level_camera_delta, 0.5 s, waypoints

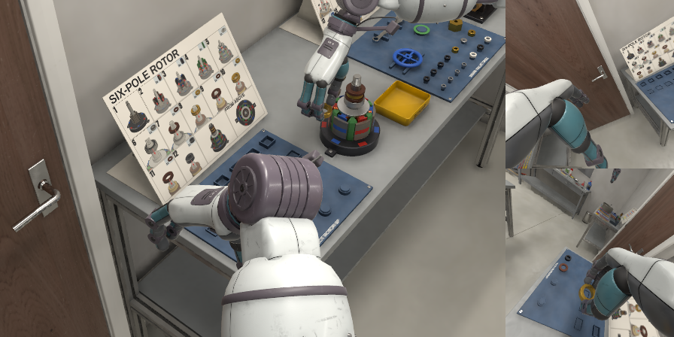R 161 1017 1188, -1 100 0, -66 -1 -75, 34, tips 21 29 153, 34 84 155, 9 84 155. L -60 805 612, 0 100 0, 86 0 -51, 119, tips 21 14 152, 30 -130 154, 6 -130 154. Camera 1242, 0 72 70, 100 0 0

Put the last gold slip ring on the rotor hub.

R595498648500500499485t501511498i499495499m499496498 L500500500500500500500m500500500
